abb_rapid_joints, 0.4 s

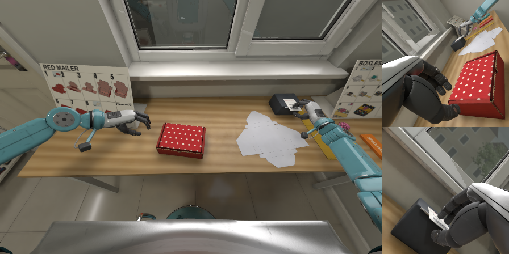R joints 26 47 -9 56 -26 20 72, 620 -550 820, 71 0 -71, 71 0 71, 23, tips 15 27 124, 21 65 126, 4 66 126. L joints 40 69 -47 117 103 -34 -37, 446 192 890, 12 -36 -93, -48 79 -37, 30, tips 15 -25 124, 21 -69 125, 4 -70 125. Torso joints 263. Base. Head 0 54. Camera 158 0 1308, 58 0 -81, 0 -100 0
T_ROB_R: MoveAbsJ [25.7,46.9,-9.4,55.7,-26.0,19.9,71.6], vmax, fine, tool0;
T_ROB_R: g_MoveTo 22.7;
T_ROB_R: Set_thumb [15.4,27.3,124.4];
T_ROB_R: Set_index [21.4,64.5,125.9];
T_ROB_R: Set_middle [3.9,65.6,125.7];
T_ROB_L: MoveAbsJ [39.8,68.9,-46.7,116.9,102.7,-34.1,-37.1], vmax, fine, tool0;
T_ROB_L: g_MoveTo 29.5;
T_ROB_L: Set_thumb [15.4,-24.7,123.9];
T_ROB_L: Set_index [21.2,-68.8,125.1];
T_ROB_L: Set_middle [4.2,-69.8,125.4];
Set_torso [263.5];
Set_base [0.0,0.0,0.0];
Set_head [-0.1,54.3];

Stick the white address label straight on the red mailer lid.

T_ROB_R: g_MoveTo 7.2;
T_ROB_R: Set_thumb [15.5,34.0,124.5];
T_ROB_R: Set_index [21.4,53.6,125.4];
T_ROB_R: Set_middle [3.9,55.7,125.2];
T_ROB_L: g_MoveTo 29.9;
T_ROB_L: Set_thumb [15.5,-24.4,124.0];
T_ROB_L: Set_index [21.2,-69.0,125.1];
T_ROB_L: Set_middle [4.2,-69.7,125.5];
